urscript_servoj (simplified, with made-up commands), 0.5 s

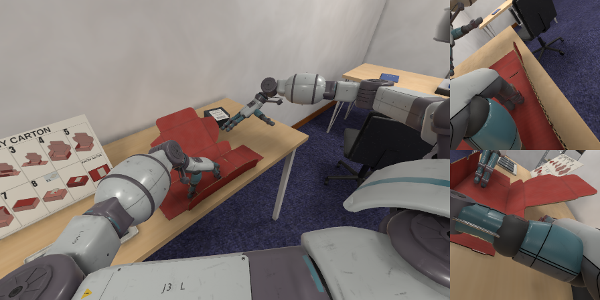R joints 100 47 -80 76 117 -58 -63, 823 -217 864, 4 13 -99, 21 97 13, 119, tips 155 7 42, 38 177 119, 6 189 126. L joints 103 57 -90 105 107 -50 -51, 651 164 839, 3 -4 -100, -5 100 -4, 119, tips 22 14 152, 30 -130 154, 6 -130 154. Torso joints 421. Base. Camera 144 453 1480, 62 -48 -62, -62 -78 -1
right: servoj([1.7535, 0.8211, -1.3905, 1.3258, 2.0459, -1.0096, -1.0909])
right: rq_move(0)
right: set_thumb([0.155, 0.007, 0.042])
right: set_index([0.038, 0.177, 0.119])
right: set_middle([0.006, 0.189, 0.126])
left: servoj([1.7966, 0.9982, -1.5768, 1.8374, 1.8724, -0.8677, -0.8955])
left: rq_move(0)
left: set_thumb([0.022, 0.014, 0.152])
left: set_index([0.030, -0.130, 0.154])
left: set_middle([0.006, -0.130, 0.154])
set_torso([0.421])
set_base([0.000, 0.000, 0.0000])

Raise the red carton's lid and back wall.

right: servoj([1.8800, 0.8480, -1.4584, 1.4444, 1.9175, -1.0455, -0.8393])
right: set_thumb([0.155, 0.006, 0.041])
left: servoj([1.7761, 0.9832, -1.5945, 1.8117, 1.8575, -0.8511, -0.8848])
left: rq_move(22)
left: set_thumb([0.028, 0.001, 0.156])
left: set_middle([0.002, -0.128, 0.157])
set_torso([0.420])
set_base([0.000, 0.000, -0.0005])
